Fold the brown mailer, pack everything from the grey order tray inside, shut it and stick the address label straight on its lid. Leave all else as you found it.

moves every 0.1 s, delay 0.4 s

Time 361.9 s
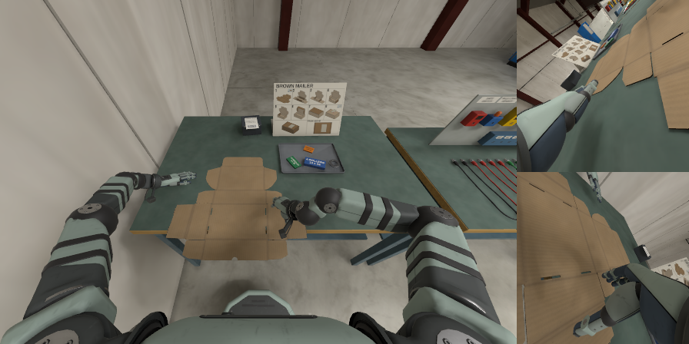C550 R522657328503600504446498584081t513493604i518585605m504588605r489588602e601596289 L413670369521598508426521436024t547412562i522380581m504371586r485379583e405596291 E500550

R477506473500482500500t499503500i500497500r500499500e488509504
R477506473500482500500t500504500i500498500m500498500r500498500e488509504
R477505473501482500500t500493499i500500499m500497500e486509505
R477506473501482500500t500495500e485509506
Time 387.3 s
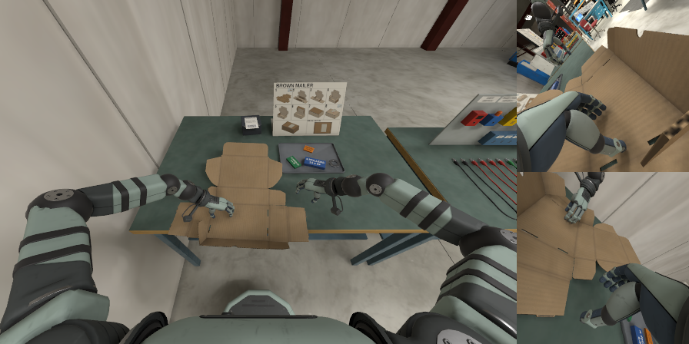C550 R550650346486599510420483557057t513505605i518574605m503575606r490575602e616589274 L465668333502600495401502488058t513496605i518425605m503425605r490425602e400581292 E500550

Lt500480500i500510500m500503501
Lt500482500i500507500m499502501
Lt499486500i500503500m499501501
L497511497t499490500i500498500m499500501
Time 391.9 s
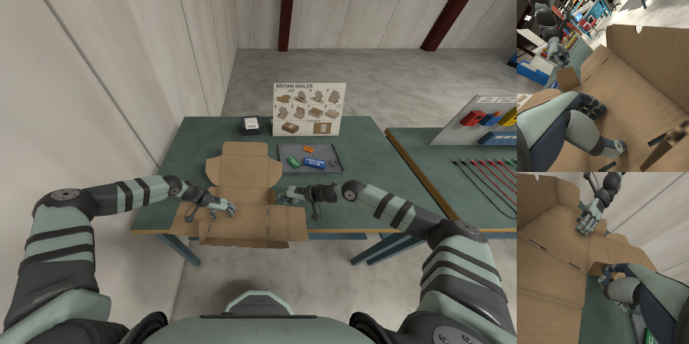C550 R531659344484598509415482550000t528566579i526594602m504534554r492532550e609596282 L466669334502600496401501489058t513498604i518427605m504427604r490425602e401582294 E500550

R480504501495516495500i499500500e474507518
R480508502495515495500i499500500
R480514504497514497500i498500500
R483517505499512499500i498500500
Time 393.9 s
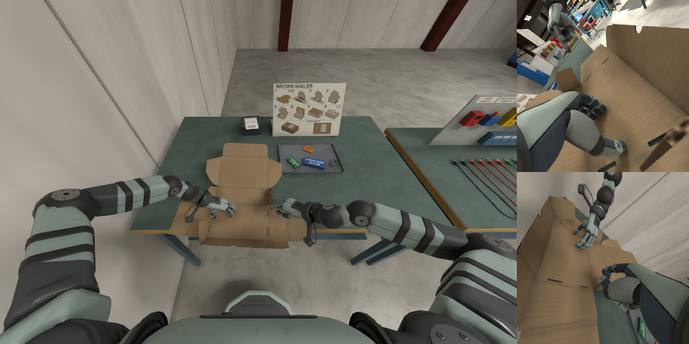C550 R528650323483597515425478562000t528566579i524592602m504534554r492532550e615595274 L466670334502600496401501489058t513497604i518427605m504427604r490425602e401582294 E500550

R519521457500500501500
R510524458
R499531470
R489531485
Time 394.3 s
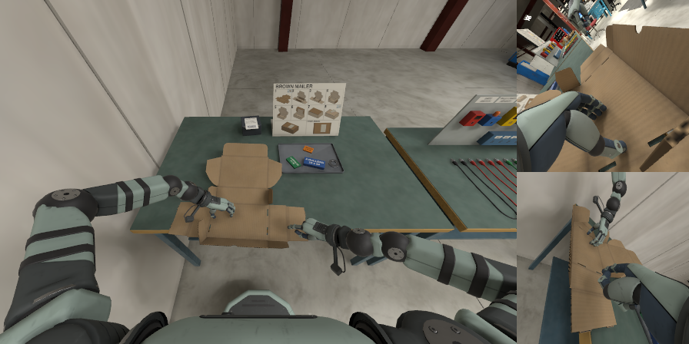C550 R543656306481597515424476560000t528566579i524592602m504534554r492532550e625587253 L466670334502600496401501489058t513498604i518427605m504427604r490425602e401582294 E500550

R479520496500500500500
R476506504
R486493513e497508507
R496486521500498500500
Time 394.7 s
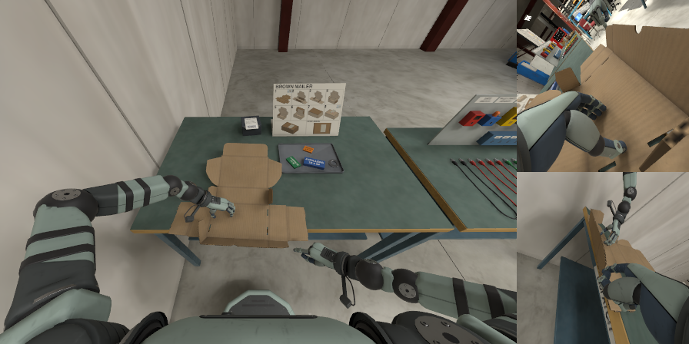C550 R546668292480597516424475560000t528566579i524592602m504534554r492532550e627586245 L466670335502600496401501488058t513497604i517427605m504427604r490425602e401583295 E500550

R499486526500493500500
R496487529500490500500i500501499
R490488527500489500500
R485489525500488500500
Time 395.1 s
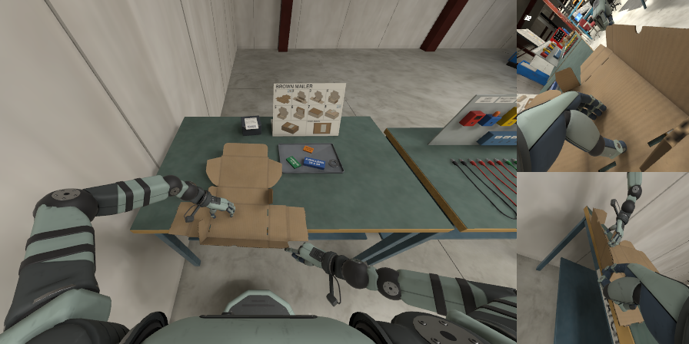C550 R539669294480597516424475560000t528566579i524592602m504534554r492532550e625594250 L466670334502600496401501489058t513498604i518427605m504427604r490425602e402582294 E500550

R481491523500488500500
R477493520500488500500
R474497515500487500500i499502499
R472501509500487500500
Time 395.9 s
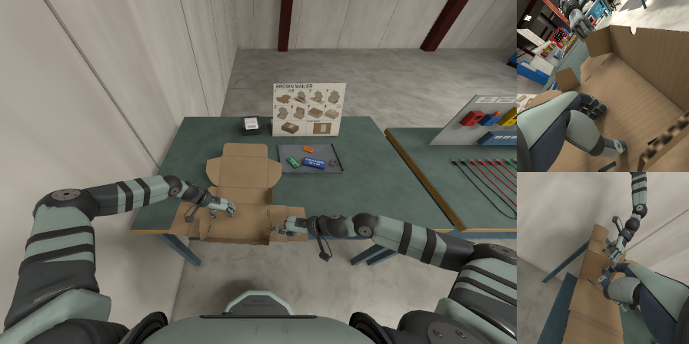C550 R526661313475597509408474531000t528566579i524592602m504534554r492532550e618595269 L466670334502600496401501489058t513498604i518427605m504427604r490425602e401582294 E500550

R490508492i501500501
R497502498
Ri501500500
hold
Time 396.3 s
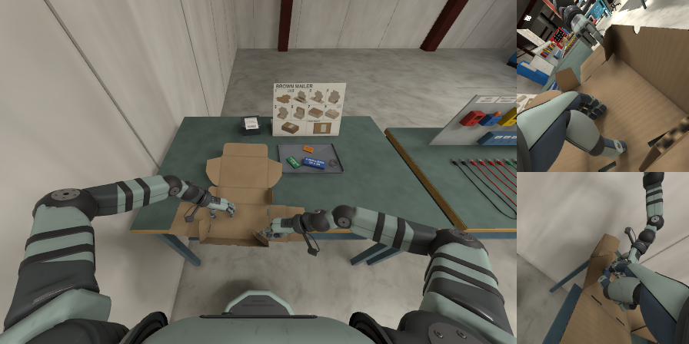C550 R515665311474597503405474515000t528566579i523593601m504534554r492532550e610601279 L466669334502600496401501489058t513498604i518427605m504427604r490425602e402582294 E500550

hold
Ri501500500
R500501500
hold
Ri501499500
hold
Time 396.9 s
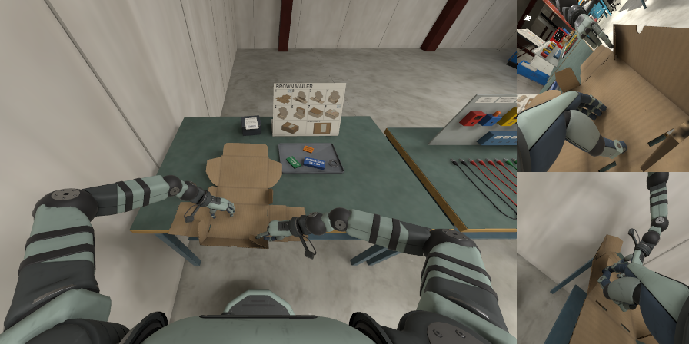C550 R513667310475597504404474514000t528566579i524593602m504534554r492532550e608602279 L466670334502600496401501489058t513498604i518427605m504427604r490425602e401582294 E500550

hold
hold
hold
R500499502i500499501
R504490511
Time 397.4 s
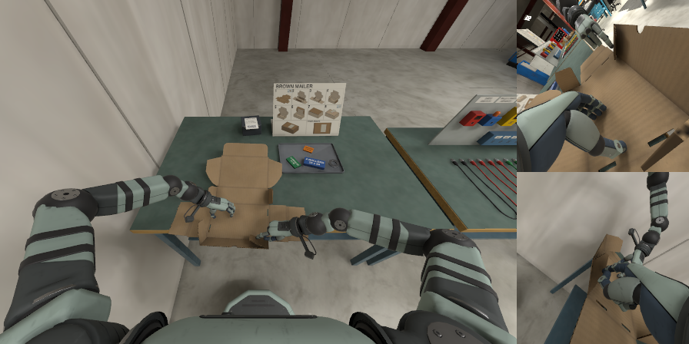C550 R513667310475597504404474514000t528566579i525593602m504534554r492532550e608602279 L466670334502600496401501489058t513498604i518427605m504427604r490425602e401582294 E500550

R508481519500501500500
R508480517500507499500
R508482511499514497500i499500500
R508483507499517496500
R509485508500517497500
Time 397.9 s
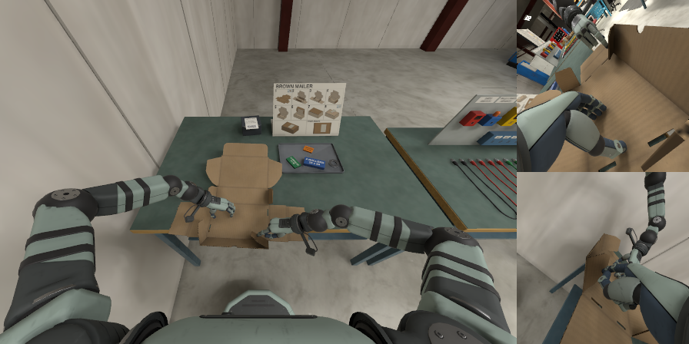C550 R515664313475597504404474514000t528566579i525592602m504534554r492532550e609601280 L466670334502600496401501489058t513498604i518427605m504427604r490425602e401582294 E500550

R515489517501516501500
R522495522503514505500e512500481
R531502510505514508500
R536506492506515509500
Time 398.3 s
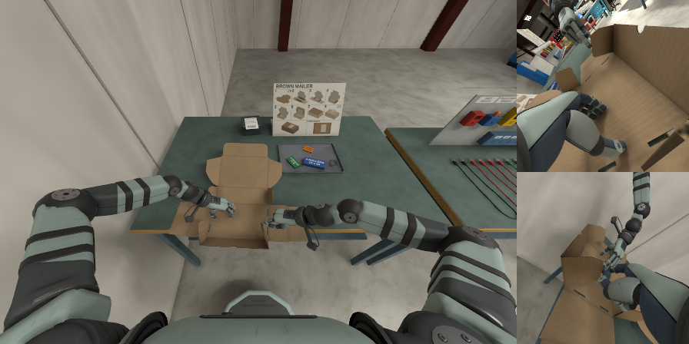C550 R519656318480598507408478534000t528566579i524592603m504534554r492532550e612596279 L466670334502600496401501489058t513498604i518427605m504427604r490425602e401582294 E500550

R533510481507515509500
R526513477508514509500
R519516476509514508500
R515518475509514508500
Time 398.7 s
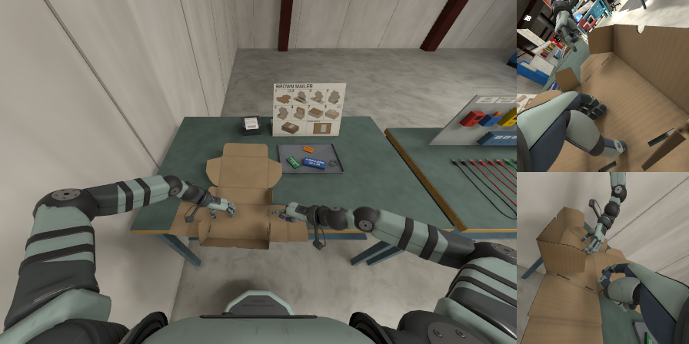C550 R530655323474595518421469552000t528566579i524592602m504534554r492532550e618595269 L466670334502600496401501489058t513498604i518426605m504427604r490425602e402582294 E500550

R514519474510515508500
R514518474510515508500
R514518474510515508500
R513517476510514507500e489531484
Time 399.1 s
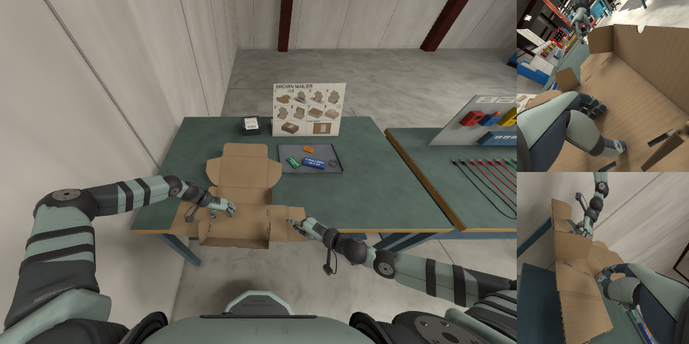C550 R542661312467587537441450564000t528566579i524592602m504534554r492532550e624595251 L466670334502600496401501489058t513498604i517427605m504427604r490425602e401583294 E500550

R507510485506508504500
R502503495502503502500
R499501501
R498501501500500500500
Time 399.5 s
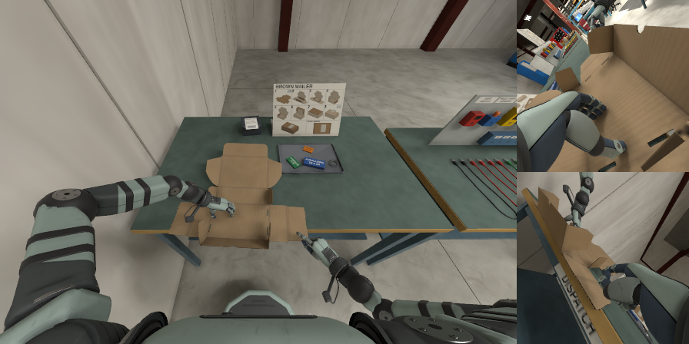C550 R548668303467577554459437566000t528566579i524592602m504534554r492532550e622603246 L466670334502600496401501489058t513498604i517427605m504427604r490425602e401583294 E500550

R499502500501501500500
R502511496504505502500
R504521491508510503500
R504525488511512504500e472542482
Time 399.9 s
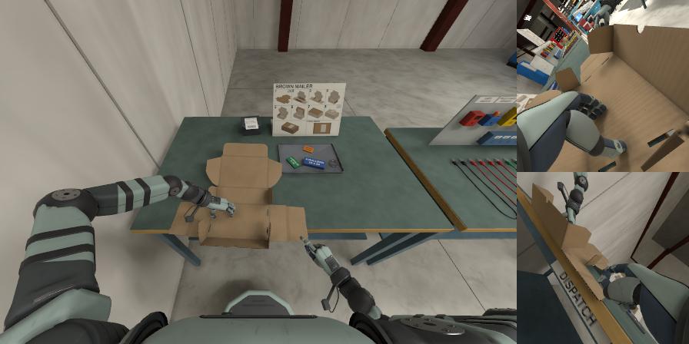C550 R549670300468574559464433565000t528566579i524592602m504534554r492532550e620608243 L466670334502600496401501489058t513498604i517426605m504427604r490425602e401582294 E500550

R503526488511512504500e467542474
R502531494509511503500e463538473
R502534503506508502500
R501523515503504501500
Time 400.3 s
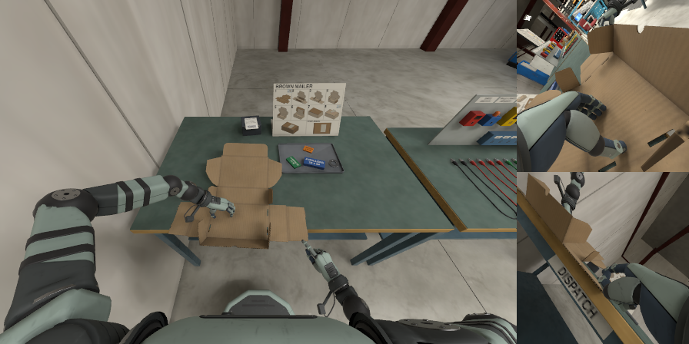C550 R550676298472568568473426562000t528566579i524592602m504534554r492532550e616616241 L466670334502600496401501489058t513498604i517426605m504427604r490425602e401582294 E500550

R500509526
R500502531
R501499529
R501489518499499499500
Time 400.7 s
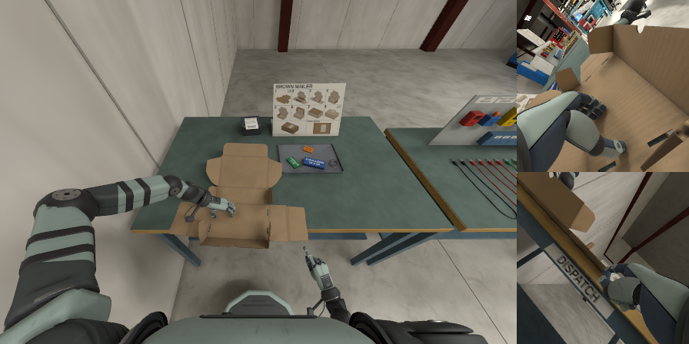C550 R552689297479558579485418556000t528566579i524592603m504534554r492532550e601632232 L466670335502600496401501488058t513497604i517426605m504427604r490425602e402583295 E500550

R502479507498496499500
R503474503495492499500i501501499
R503473503492489497500
R502473503491487496500
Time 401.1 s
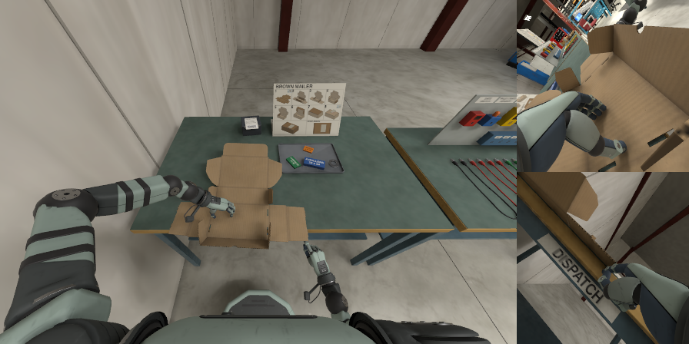C550 R553689309479557579485418555000t528566579i524592602m504534554r492532550e598634237 L466670334502600496401501489058t513497604i518426605m504427604r490425602e402582294 E500550

R501474502491485496500
R499475502491484496500
R497475503492484496500i500501500
R493472506493483496500
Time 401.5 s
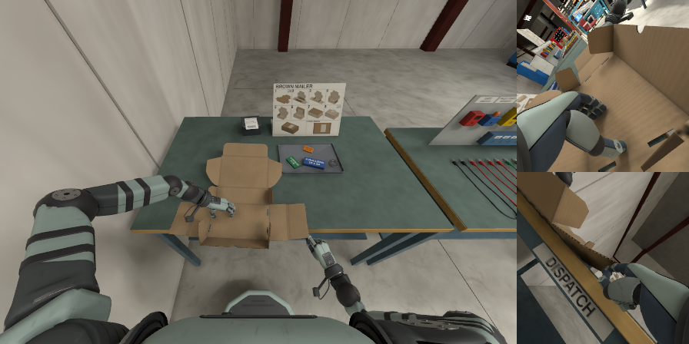C550 R553677310472565571475424560000t528566579i525592602m504534554r492532550e611622242 L466670335502600496401501489058t513498604i518426605m504427604r490425602e401582294 E500550

R488468510494483496500
R484469512494483495500
R480471512494483494500
R474473512494485493500
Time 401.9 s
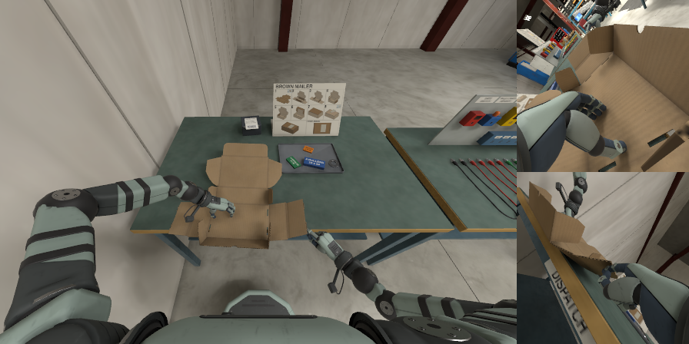C550 R552667310462575554456434561000t528566579i525592602m504534554r492532550e622603246 L466670335502600496401501489058t513498604i518426605m504427604r490425602e401582294 E500550

R469475512493486492500i500502499e498500514
R464479512493487491500e494507524
R462484511493489491500e488511535
R459488511494491491500i500502499e483513542
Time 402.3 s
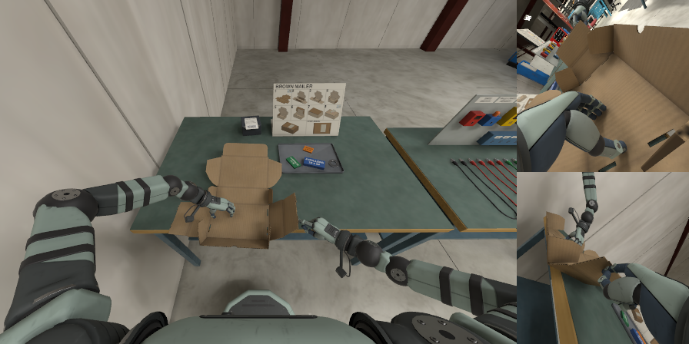C550 R545654315457583537436444552000t528566579i524592602m504534554r492532550e626590248 L466670335502600496401501488058t513498604i518426605m504427604r490425602e401582294 E500550

R458494509495493490500e477515545
R458501506496495491500
R460506505496497492500
R464511503496498492500
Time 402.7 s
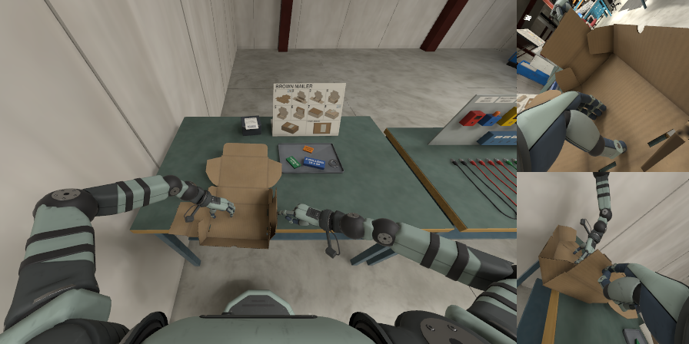C550 R529645319463591521421458545000t528566579i524592602m504534554r492532550e623592258 L466670334502600496401501489058t513498604i518426605m504427604r490425602e401582294 E500550

R469514502497499493500
R472518501497500494500
R475522501497500493500
R481526501496500490500e470512519
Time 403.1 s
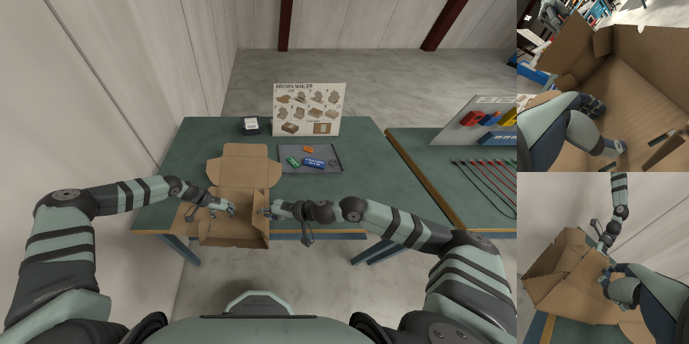C550 R512646321474596513414471541000t528566579i524593602m504534554r492532550e612598277 L466670334502600496401501489058t513498604i518426605m504427604r490425602e401582294 E500550

R486527501496500489500i501500500
R492517501497500493500
R500504501499500498500
R512487499502500504500i501499500
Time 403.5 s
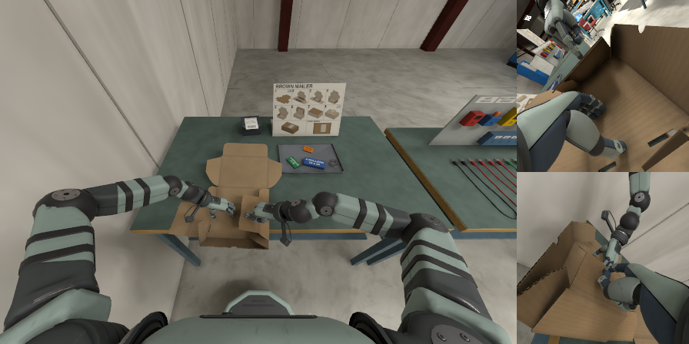C550 R501655322484598508411482542000t528566579i524593601m504534554r492532550e599602289 L466670334502600496401501489058t513498604i518426605m504427604r490425602e401582294 E500550

R522472498504500509500
R531469498505500510500
R536473498504500510500i500498501e541487466
R539482496503501509500i500498501e539489460
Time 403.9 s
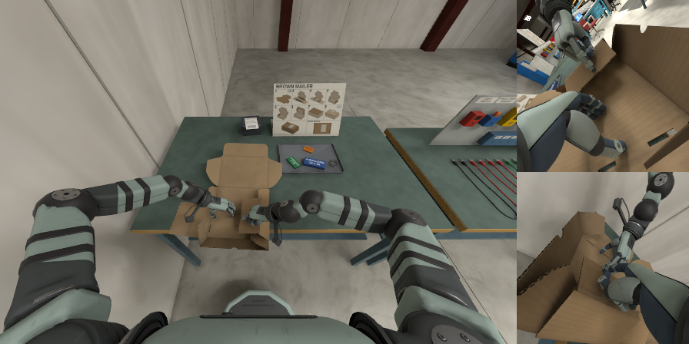C550 R500659322491599505410490543000t528566579i525594601m504534554r492532550e592604293 L466670334502600496401501489058t513497604i518426605m504427604r490425602e402582294 E500550

R541489494504503508500i499498501e536487456
R543494492504505508500i499498501e532485452
R542499489504506508500i499498501
R540506486504506508500i500500501
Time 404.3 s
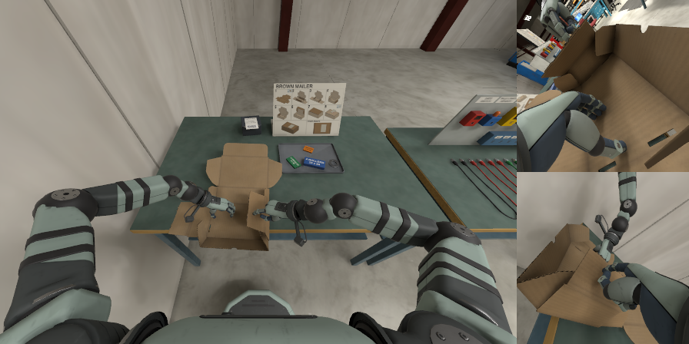C550 R513647321477597511413474542000t528566579i525594601m504534554r492532550e608599282 L466669334502600496401501489058t513497604i518426605m504427604r490425602e401582294 E500550

R537512482504506507500i500501500
R530513476504506505500
R522512470503506504500
R513509463501507502500
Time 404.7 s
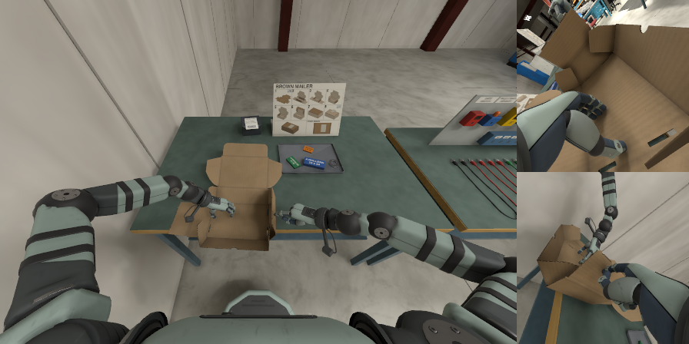C550 R533646316465592520421460547000t528566579i524591602m504534554r492532550e624590257 L466670334502600496401501489058t513497604i518426605m504427604r490425602e401582294 E500550

R507506462500507500500
R503504476
R500502492500501500500
hold
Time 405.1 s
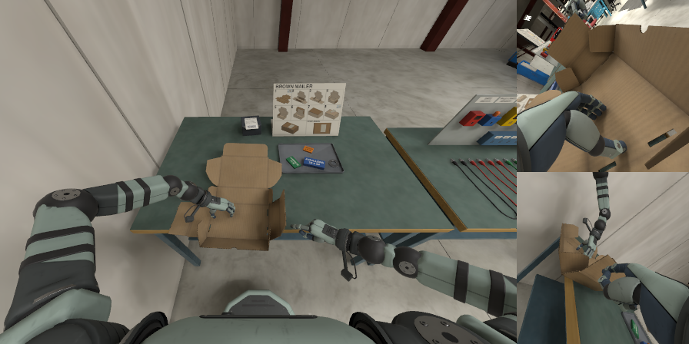C550 R543651305462588527428453551000t528566579i524592602m504534554r492532550e627585246 L466670334502600496401501489058t513498604i518426605m504427604r490425602e401582294 E500550

hold
R499500501
hold
hold
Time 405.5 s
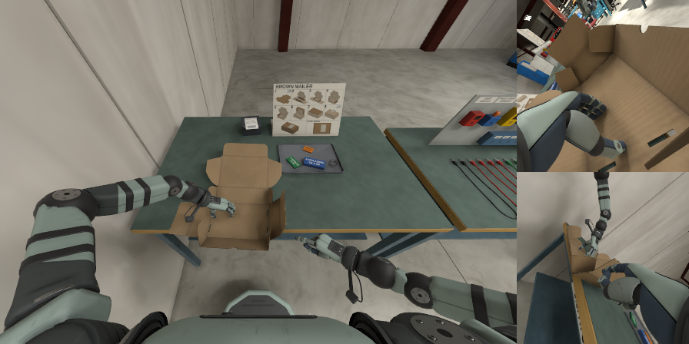C550 R545652297464588530431453555000t528566579i524592602m504534554r492532550e628581241 L466670335502600496401501488058t513498604i517426605m504427604r490425602e401583294 E500550

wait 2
R479499499498493499500
R459497499497486498500
R455496505496486495500
R457496511495490493500e487530537
R461496522493498489500e481530548
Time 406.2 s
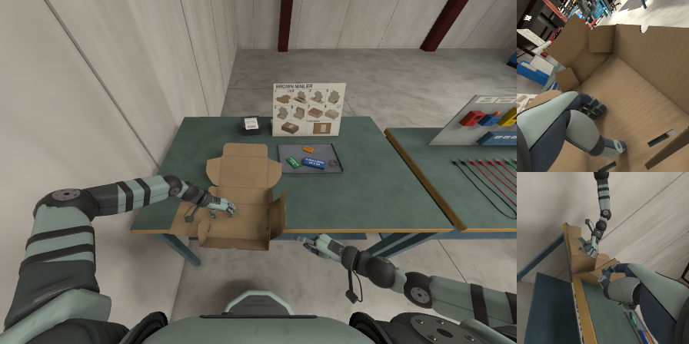C550 R544652297463589528430454554000t528566579i524592602m504534554r492532550e628581241 L466670335502600496401501488058t513498604i517426605m504427604r490425602e401583294 E500550

R465496532492504486500e470525561
R467494537493506485500
R468497537493506484500
R469510532493504485500
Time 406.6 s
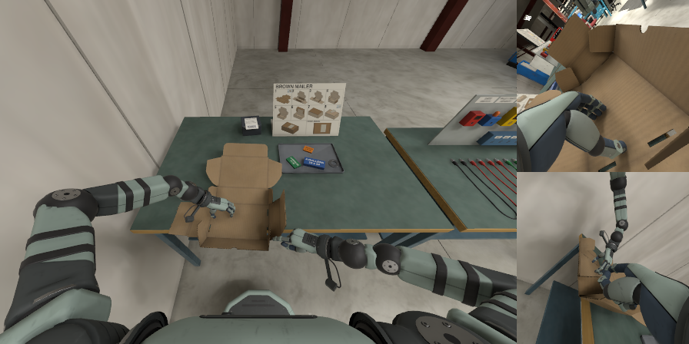C550 R525651299467593516418463544000t528566579i524592602m504534554r492532550e625592253 L466670334502600496401501489058t513498604i518426605m504427604r490425602e401582294 E500550

R471524527492502486500
R474534523492501486500e446508536
R476536521492500487500e448509527
R485530513495500492500e467509513
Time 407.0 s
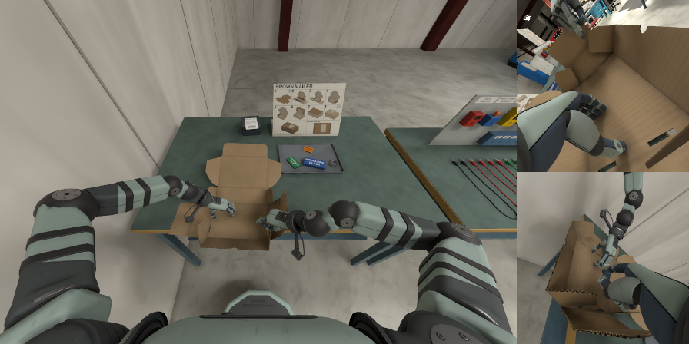C550 R511650315489599507416487553000t528566579i524592602m504534554r492531550e608599282 L466670334502600496401501489058t513497604i518426605m504427604r490425602e402583294 E500550

R495521506
R501517501
R502514501 L498508497
R501509501 L498496497
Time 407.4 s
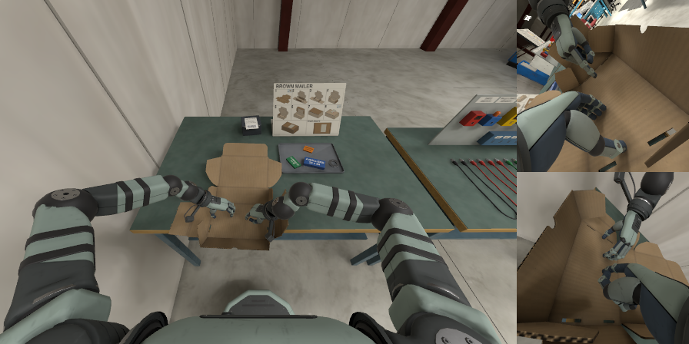C550 R501664324508599494417510555000t528566579i524592602m504534554r492531550e585601299 L466670334502600496401501489058t513497604i518426605m504427604r490425602e402582294 E500550

L498481497m500499501
R501505499 L499461499t500502501i500498501m500497501r500498500e490483493
L500451500500499499500t500507501i500494500m500494500r500494500
Ri498502499 L500456501498498497500t500509500i500491500m500491500r500491500
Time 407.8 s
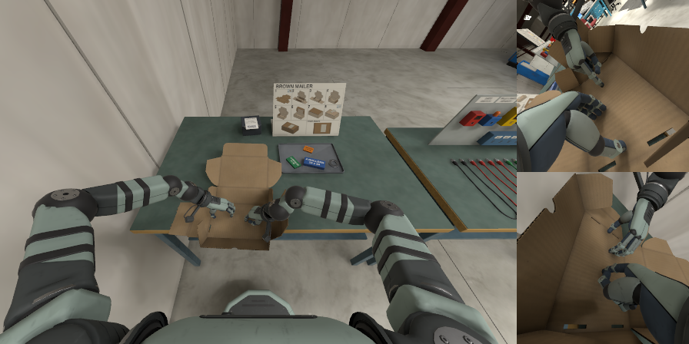C550 R500670325508600495417510555000t528566579i525592602m504534554r492531550e581604299 L466669334502600496401501488057t513496604i518426605m503426604r490425602e401582294 E500550

L499465504495496496500t500507500
L497480508492493493500
L496491510490490490500
L495497510489489489500
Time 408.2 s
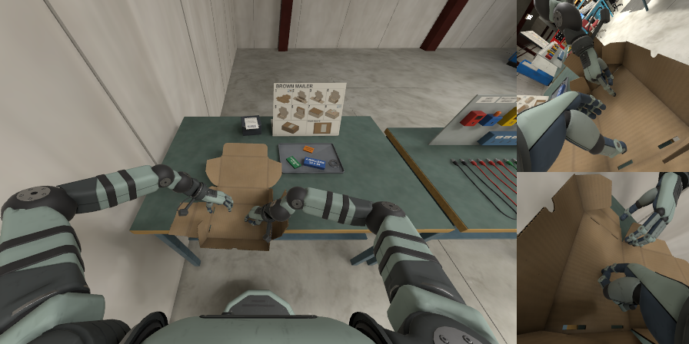C550 R500670325507600495417509555000t528566579i525591602m504534554r492531550e583604298 L465653333503600495401502487064t512499605i518422606m503422605r490422602e397576290 E500550

Ri498501500 L495498511489489489500
L495498510489489489500
L495498509489489489500
Ri498502499 L495498509489489490500
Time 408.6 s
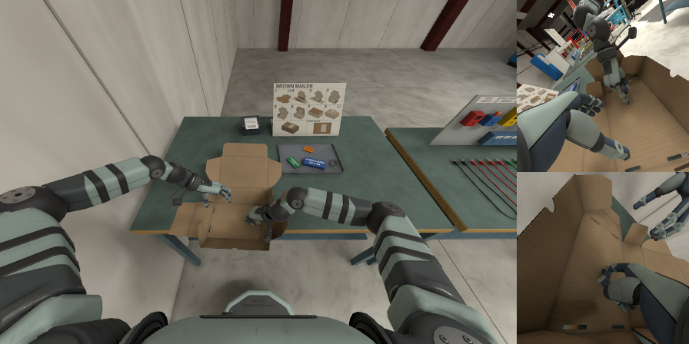C550 R500670324507600495417509555000t528566579i525592602m504534554r492531550e583604298 L464645337518597482405512473076t512505605i518416605m503417605r490416602e395574288 E500550

L495498510489489490500
Ri498503499 L496498510489489489500
Ri498501500 L496498510489489489500
L496499509489489489500
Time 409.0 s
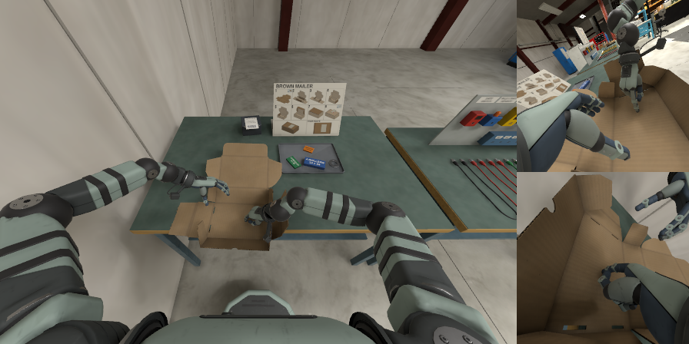C550 R500670324507600495417509555000t528566579i524591602m504534554r492531550e583604298 L463644340535589471412520457076t512505605i518416605m503417605r490416602e395578287 E500550

Ri498502500 L496499509489489489500
L495499509489489490500
L496500509490489490500
Ri498503499 L496503509490489489500
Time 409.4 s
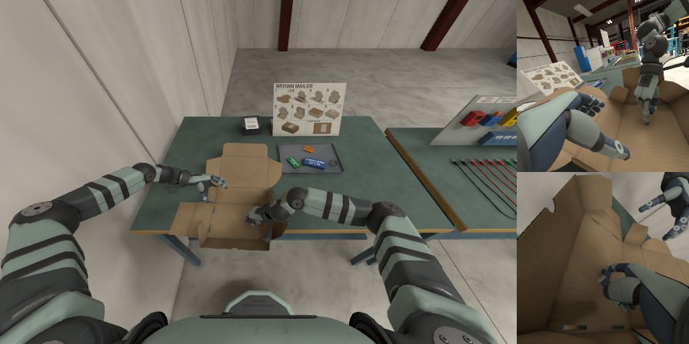C550 R500670324507600495417509555000t528566579i524592602m504534554r492531550e583604298 L462642345554576464425525439076t512505605i518416605m503417605r490416602e395584287 E500550

L496504508489489489500
L497504508489489489500
Ri499503499 L497504508489489490500
L497505508489489490500
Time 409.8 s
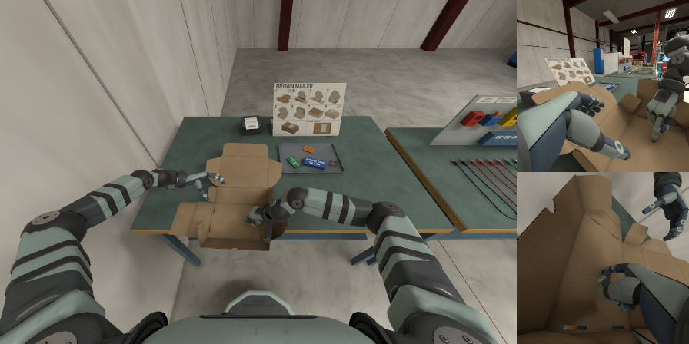C550 R500670324507600495417509555000t528566579i524592602m504534554r492531550e583604298 L460642349571560463440524424076t512505605i518416605m503417605r490416602e395591285 E500550

L497505508489489489500
L497504508489489489500
Ri499503498 L497504508489489489500
L497505508489489489500
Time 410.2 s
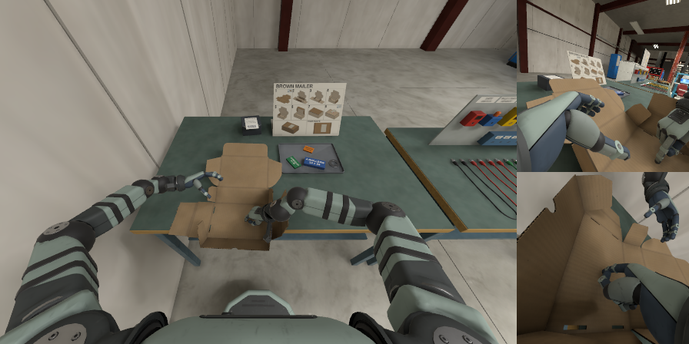C550 R501670324507600495417509555000t528566579i524592602m504534554r492531550e583604298 L459643353587538468459517410076t512505605i518416605m503417605r490416602e396600281 E500550

L497504508489489490500
Ri499502499 L498503507489489490500
L498504505490489490500
L498507498491491491500
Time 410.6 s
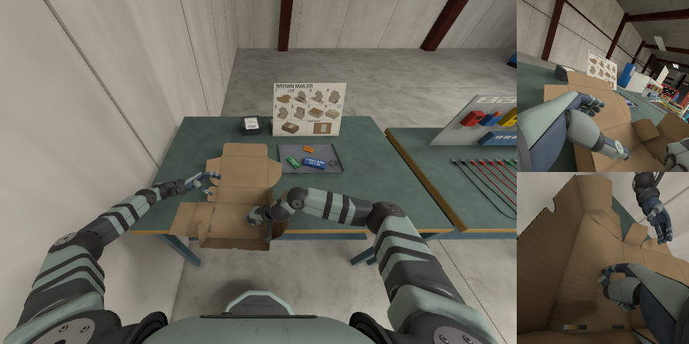C550 R501670324507600495417509555000t528566579i524593602m504534554r492531550e583604298 L458644357595520477475508404076t512505605i518416605m503417605r490416602e397606279 E500550

Ri499502500 L498509491493493493500e500516483
L498506492496496496500
Ri499501500
hold
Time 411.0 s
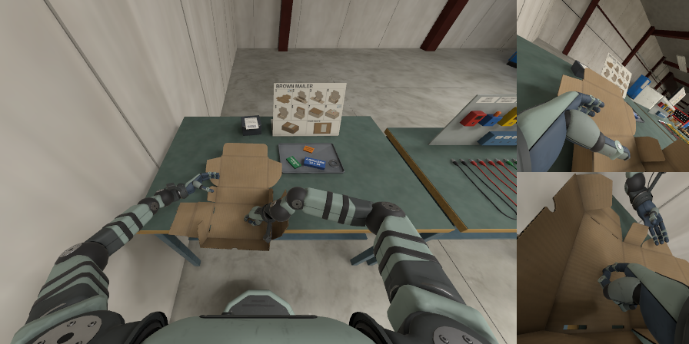C550 R501670324507600495417509555000t528566579i524593601m504534554r492531550e583604298 L457645360600503490491494401076t512505605i518416605m503417605r490416602e398613275 E500550

Ri499500500
L501500499
L501503492500499500500
L500505486
